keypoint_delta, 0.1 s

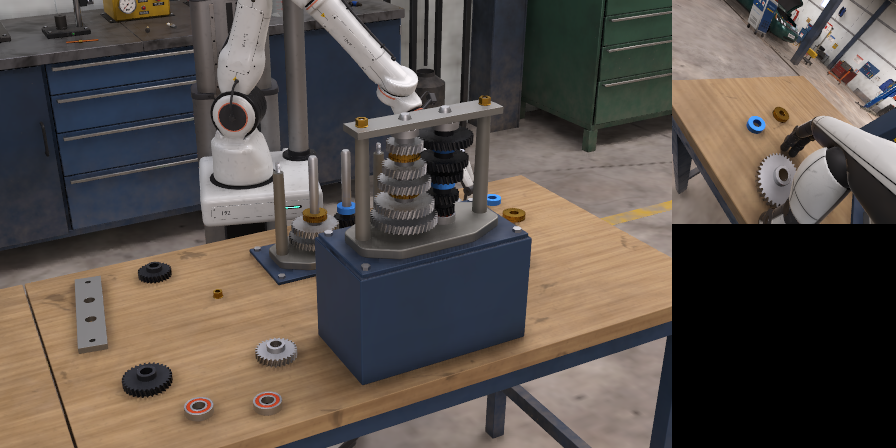R 238 855 1949, -1 100 0, 71 1 -70, 107, tips 21 2 176, 34 130 178, 9 130 177, -14 57 93, -30 55 84. Base. Camera 1676, -1 43 91, 100 2 0

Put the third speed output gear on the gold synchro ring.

R500501500503501497497501503t500500500i500500500m500500500r500500500l501500500 B500500500
